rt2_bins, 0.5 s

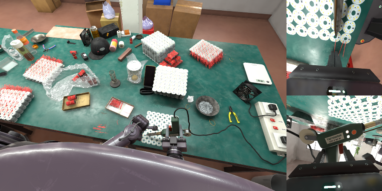R 369 -101 898, 97 5 -23, -11 95 -30, 54. L 325 103 766, -1 15 -99, -100 -10 0, 0. Base. Head 12 58. Camera 120 13 1567, 52 11 -85, 21 -98 0

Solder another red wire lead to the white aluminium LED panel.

0 128 128 128 128 128 128 152 128 129 131 128 128 128 255 128 128 128 128 128
